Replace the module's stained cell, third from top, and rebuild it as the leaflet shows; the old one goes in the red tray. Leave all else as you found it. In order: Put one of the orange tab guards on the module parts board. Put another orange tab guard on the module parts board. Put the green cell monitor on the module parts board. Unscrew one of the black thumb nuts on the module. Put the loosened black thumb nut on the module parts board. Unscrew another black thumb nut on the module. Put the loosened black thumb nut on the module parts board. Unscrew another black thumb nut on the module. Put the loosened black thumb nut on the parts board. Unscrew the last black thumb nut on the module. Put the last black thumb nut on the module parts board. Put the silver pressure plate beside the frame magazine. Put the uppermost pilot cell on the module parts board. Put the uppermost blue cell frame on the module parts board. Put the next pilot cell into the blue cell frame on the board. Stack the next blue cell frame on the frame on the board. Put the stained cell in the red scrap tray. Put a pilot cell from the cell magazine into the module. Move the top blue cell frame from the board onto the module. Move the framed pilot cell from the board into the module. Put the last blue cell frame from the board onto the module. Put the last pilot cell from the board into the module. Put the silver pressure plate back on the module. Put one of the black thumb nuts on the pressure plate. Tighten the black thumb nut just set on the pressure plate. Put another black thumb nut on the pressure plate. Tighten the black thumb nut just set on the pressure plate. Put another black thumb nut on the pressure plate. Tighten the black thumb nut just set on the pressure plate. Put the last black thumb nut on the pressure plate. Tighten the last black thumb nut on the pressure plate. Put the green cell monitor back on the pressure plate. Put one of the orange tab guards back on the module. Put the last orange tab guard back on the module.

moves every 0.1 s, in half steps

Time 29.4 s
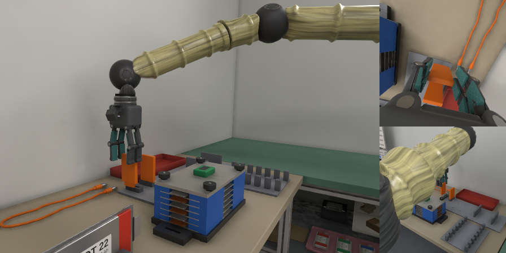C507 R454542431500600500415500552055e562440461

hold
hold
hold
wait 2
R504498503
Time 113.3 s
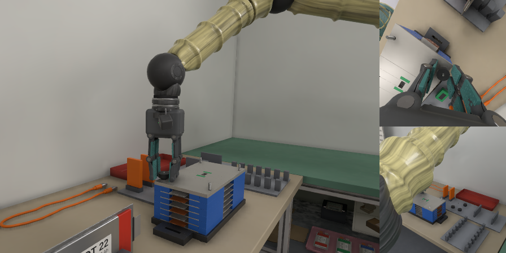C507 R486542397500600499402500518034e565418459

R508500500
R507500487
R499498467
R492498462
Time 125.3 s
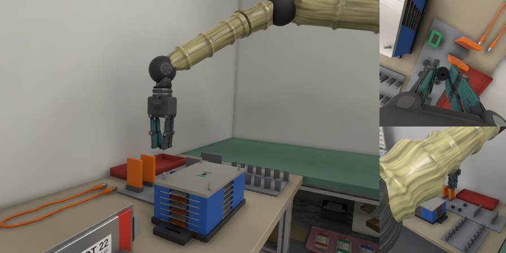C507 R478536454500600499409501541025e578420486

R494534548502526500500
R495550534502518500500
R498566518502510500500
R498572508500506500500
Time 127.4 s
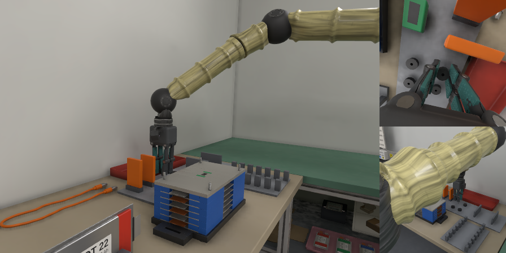C507 R478560463500600499415501553025e575436486

R506524509
R502522502
R500518498
R500512498
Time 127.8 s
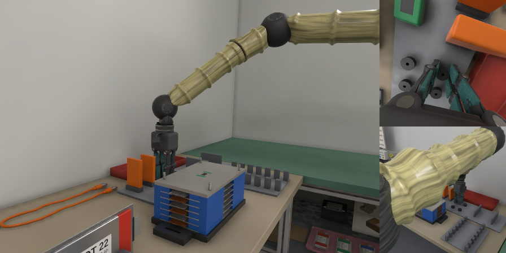C507 R479566464500600500415500553025e575439486

hold
hold
R500502500500500500515
hold
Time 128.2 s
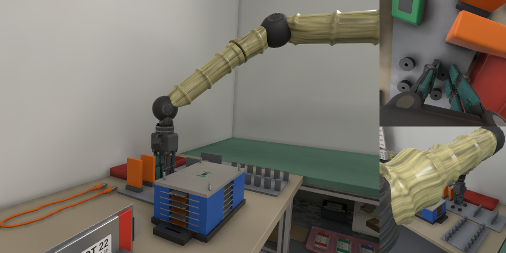C507 R479567464500600500415500553025e575439486

R500500498
hold
R500496498
R500488500
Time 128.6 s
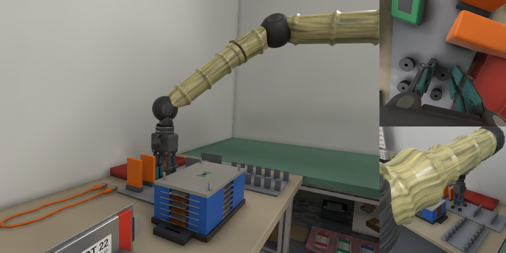C507 R479567464500600500415500553040e574439486

R502476498
R506456493501500504500e512464513
R511440486503500507500e518444514
R524424472506500509500e519416506
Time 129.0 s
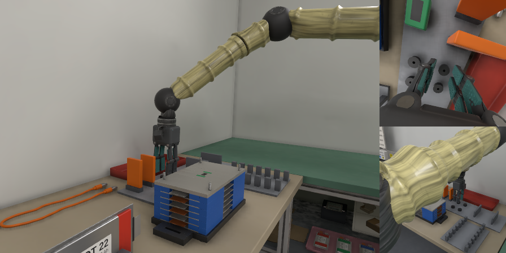C507 R480558463497600501415497553040e577431488

R533416460511500515479e523394497
R537412450512500519500e526380485
R542416445512500521500e522380470
R545426442514500521500e518380451
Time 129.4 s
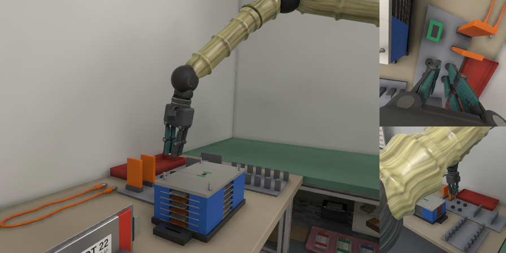C507 R488540453483598510417480552019e582406484

R547442438516500522500e511386427
R550462435516500524500e502396402
R552476435516500524500e495414395
R552486435518500524500e491442404
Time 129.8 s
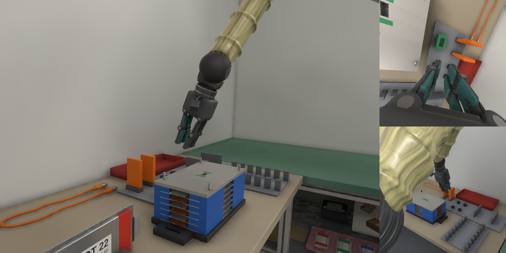C507 R499530439465591521423459548019e583383465

R552494435517500526500e490470431
R555498432517500526500e486492450
R558496426519500528500e477504452
R559496420520500533500
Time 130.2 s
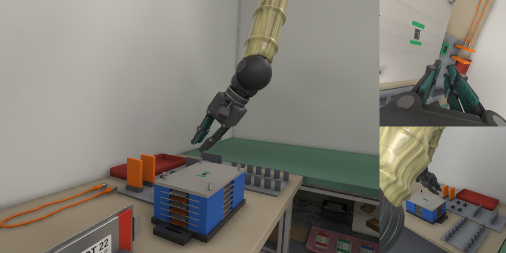C507 R512529424447579532433438541019e580380452

R560498418520498533500
R562500419522498533500
R561500423522500533500
R556504426518500530500
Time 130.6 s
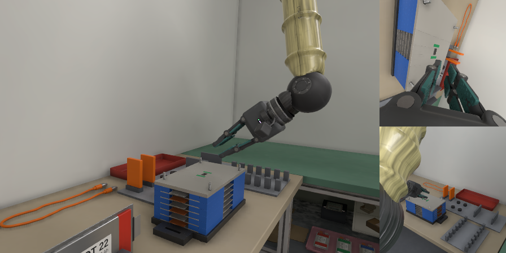C507 R524529409431561540448420531019e571386431

R548510436517500526500
R539524449514500521500e463570421
R528542465511502515500e458594475
R519554477508502510500e462598488
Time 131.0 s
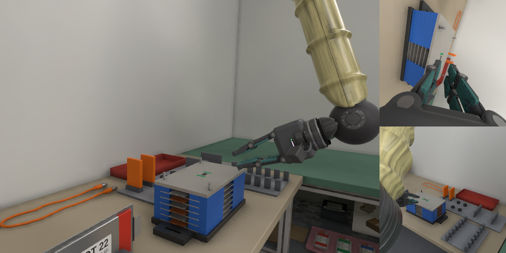C507 R534534395422542546464409522019e563400416

R511558488505502507500e470580478
R508548489505500505500e479560473
R506532491
R505520497
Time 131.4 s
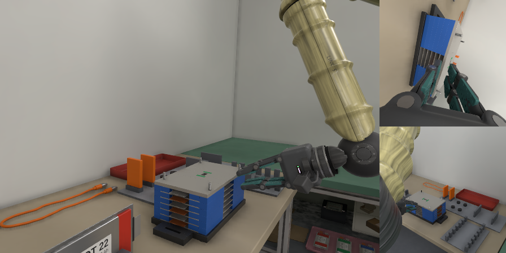C507 R536544392420537547468407519019e558414411

hold
hold
hold
hold
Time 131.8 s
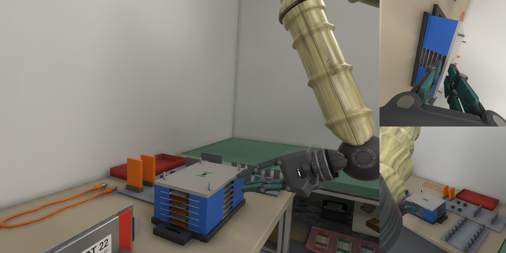C507 R536545393420537548468407519019e558415411

hold
hold
hold
hold
hold
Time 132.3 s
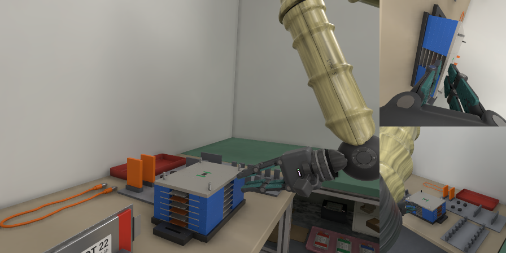C507 R536545393420537548468407519019e558415411

R495502503
R488504508
R477508514500500502500
R470510516
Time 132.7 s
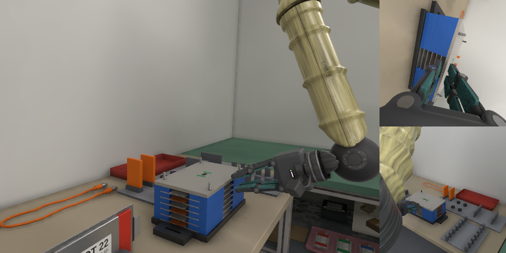C507 R533546395420537548469407519019e558415412

R472506515
R479502514
R485500511
R489500506
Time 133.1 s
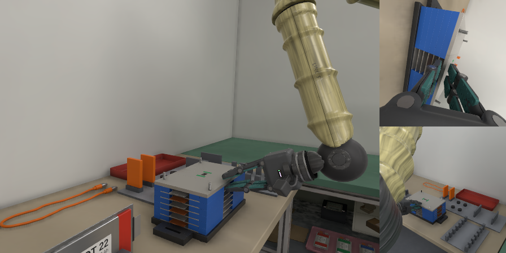C507 R529547397420537548469407519019e558415414

R493498503
R495496503
R495496503502500502500
R498494502503500505500
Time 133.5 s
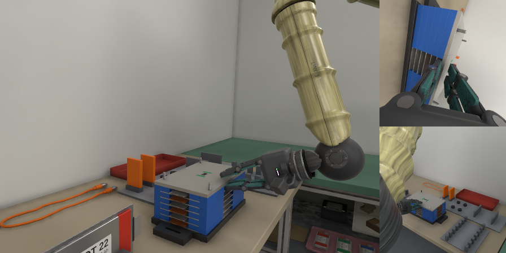C507 R527546398420535548470407518019e558414414

R498496502508500512500e495518483
R498496500512500519500
R500496500515500526500
R500498500517500528500
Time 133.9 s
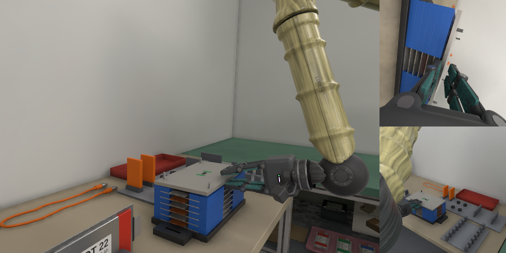C507 R527546398416519550484402510019e557420407

R500500498515500526500
R498500500514500521500e496548469
R493500503511500517500
R491500506
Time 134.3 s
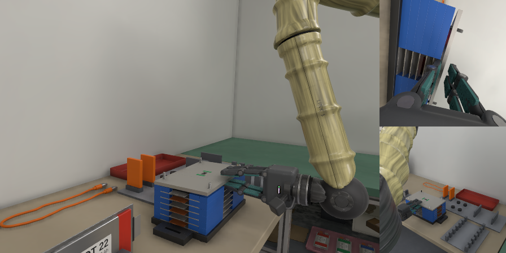C507 R527546398414503551498400502019e556430400

R488498508
R488498508502500502481
hold
hold
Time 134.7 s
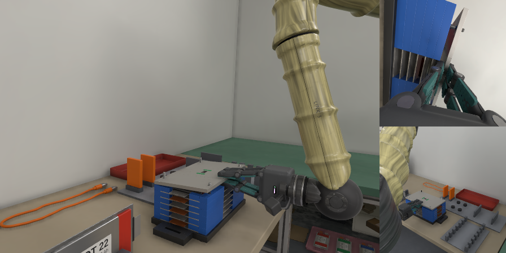C507 R525546399414502551499400501008e556430400

hold
hold
hold
R500486502
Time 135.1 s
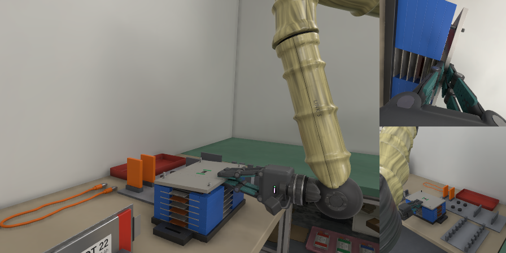C507 R525546399414503551497400502008e556430401

R500476502
R500466500
R500460502502500502500
R506456509500500498500e507454516
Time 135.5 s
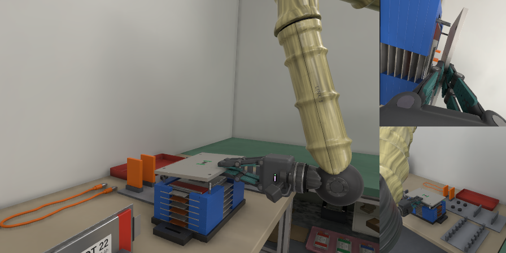C507 R525540400414504551497400502008e557423401

R513452517497502493500e510444531
R522448531493506486500e517426548
R530448543490508480500e524414564
R535448550489508475500e532408572
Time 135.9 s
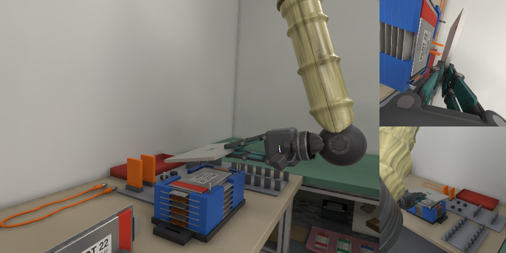C507 R530529407418521553481402510008e561406413

R538450553489510473500e540408582
R540452553487510473500
R540452553487508473500
R540452553487508473500
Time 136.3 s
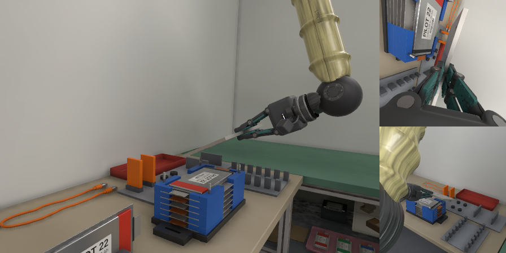C507 R539519419430546555460411522008e572385433

R540454553488510471500
R540456553488508471500e579428594
R540456553485506472500e587434593
R540460553483506474500e594440589
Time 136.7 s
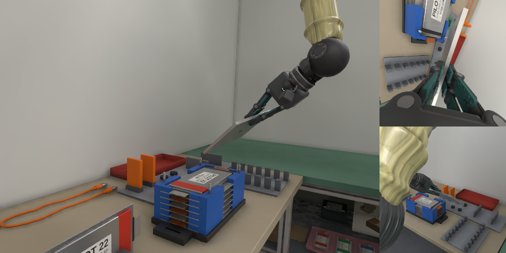C507 R547510431446567551442427535008e590368455

R541464551483504474500e597450583
R541468551483502474500e599460586
R539474551480500476500e599470586
R538490553478498477500
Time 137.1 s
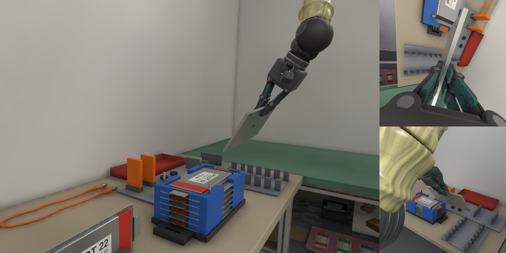C507 R556505442463584539428447545008e612358475

R538504553476498477500
R539518551476498477500
R539530549476498477500
R539542549478498477500e542540574
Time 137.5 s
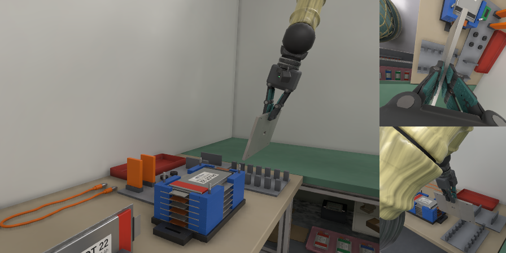C507 R563510452478595523420469551008e628361493

R537546550478498477500e538550573
R534546546480498480500e532550564
R529538539483498484500e529552557
R523528529486498487500
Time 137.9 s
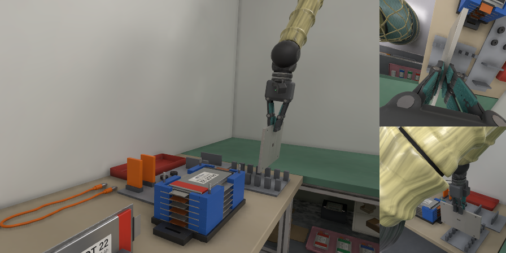C507 R571520462493600507416491553008e636372508

R518522520490500490500
R514514513493500493500
R507506507497500495500
R504498503
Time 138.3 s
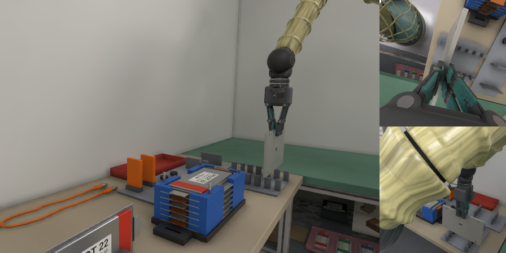C507 R573525466500600500415500553008e638378514

R502496500
hold
hold
hold
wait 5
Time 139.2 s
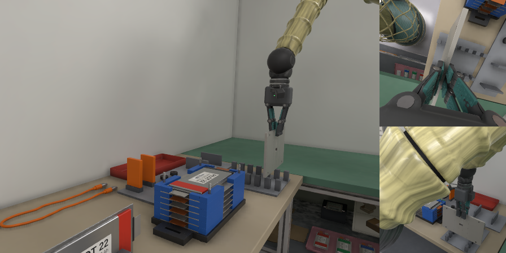C507 R574525466500600500415500553008e638378514

R494496501
R485498503
R480504506502500502500
R482508509
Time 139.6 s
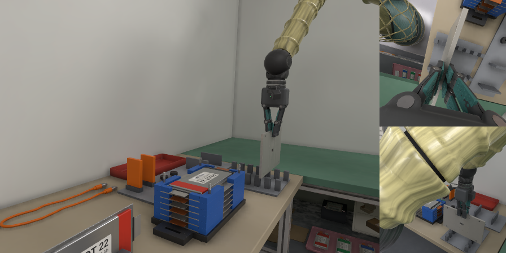C507 R570526468499600501415498553008e636379514

R489510504
R498512500e489512502
R502512498e491512502
R500506498
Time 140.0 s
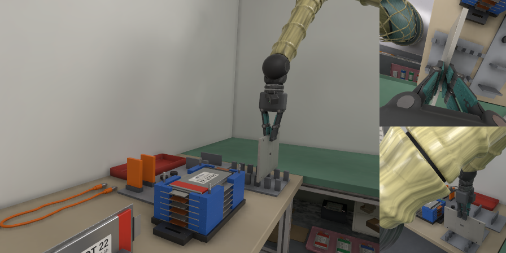C507 R570530468499600501415498553008e634381514

R500500498
hold
hold
hold
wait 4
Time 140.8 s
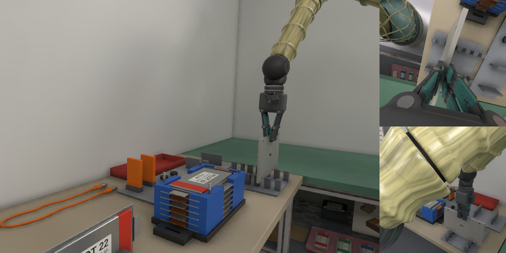C507 R569530468499600501415498553008e633381514

R500502498
R500512498
R500518498
R500520498
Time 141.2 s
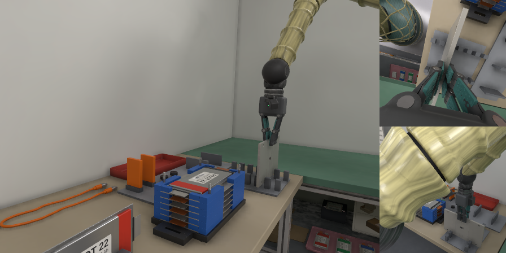C507 R569534468499600501415498553008e631383514

R500518498
R502516498e486516499
R500510498e493512503
R500504498
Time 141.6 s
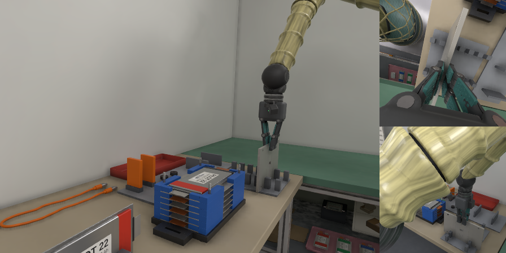C507 R570538468499600501415498553008e628385514

hold
hold
R500502500
hold
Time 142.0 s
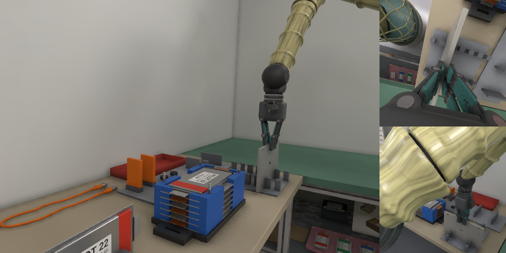C507 R570538468499600501415498553008e627385514

hold
R500500498
R500502500500500500540
R500502500500500500540
R500500498500500500540
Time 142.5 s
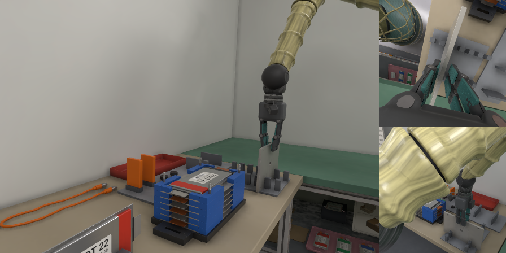C507 R569538468499600501415498553034e627385514

R500498498500500500529
hold
hold
R500498500
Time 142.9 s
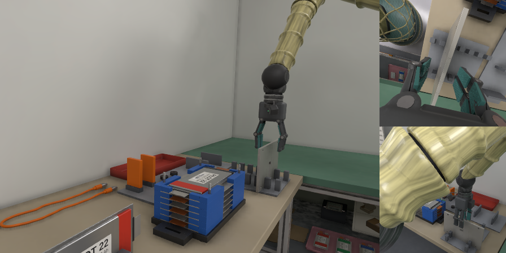C507 R569538468499600501415498553063e627385514

R500490500
R500480498
R500462498
R498448498e538476504
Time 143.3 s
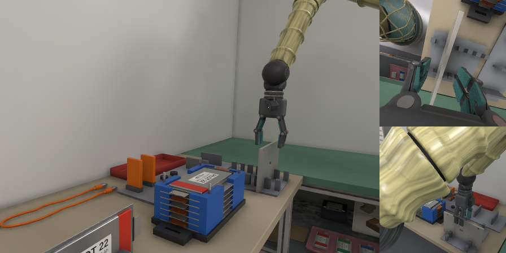C507 R570535468499600501415498553063e630382513

R493450493
R487464485
R471480472
R457492459500498500540
